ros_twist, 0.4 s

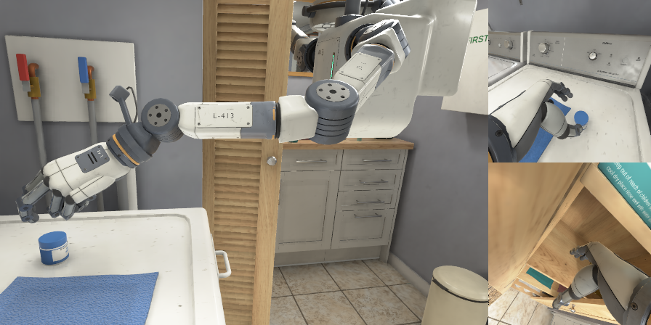R 441 -324 1277, 0 0 -100, 100 0 0, 96, tips 15 -12 123, 21 106 124, 4 106 125, -13 107 122, -28 104 102. L 673 290 1048, 44 -37 -82, -74 -67 -10, 61, tips 15 -9 124, 24 -85 125, 6 -85 125, -10 -40 66, -21 -39 59. Camera 471 789 1256, -19 -95 -26, -98 19 4

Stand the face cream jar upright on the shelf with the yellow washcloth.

right_twist: {linear: {x: 0.000, y: 0.000, z: 0.000}, angular: {x: 0.00, y: 0.00, z: 0.00}}
right_gripper: {position: 0.096}
right_thumb: {thumb_x: 0.000, thumb_y: 0.000, thumb_z: 0.000}
right_index: {index_x: 0.000, index_y: 0.000, index_z: 0.000}
right_middle: {middle_x: 0.000, middle_y: 0.000, middle_z: 0.000}
right_ring: {ring_x: 0.000, ring_y: 0.000, ring_z: 0.000}
right_little: {little_x: 0.000, little_y: 0.000, little_z: 0.000}
left_twist: {linear: {x: 0.029, y: -0.019, z: -0.097}, angular: {x: 0.00, y: 0.00, z: 0.00}}
left_gripper: {position: 0.056}
left_thumb: {thumb_x: 0.000, thumb_y: -0.001, thumb_z: 0.000}
left_index: {index_x: 0.000, index_y: 0.001, index_z: 0.000}
left_middle: {middle_x: 0.002, middle_y: 0.004, middle_z: 0.000}
left_ring: {ring_x: 0.000, ring_y: 0.000, ring_z: 0.002}
left_little: {little_x: -0.001, little_y: 0.003, little_z: 0.001}
